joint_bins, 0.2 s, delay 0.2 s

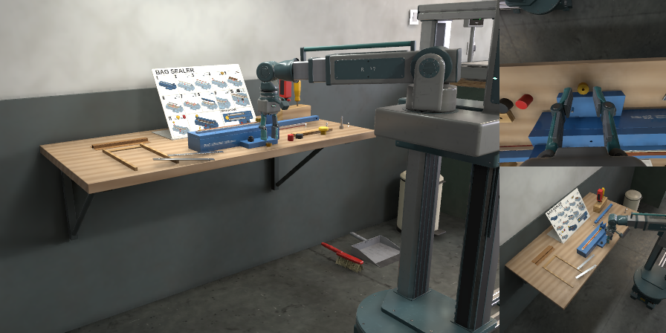R joints 63 87 42 41 0 -87 27, 295 -483 862, 0 0 -100, 100 0 0, 36. Torso joints 630. Base. Camera 1324 870 1227, -55 -79 -27, -82 57 -1

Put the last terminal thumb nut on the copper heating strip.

128 126 128 128 128 130 128 94 128 128 128 128
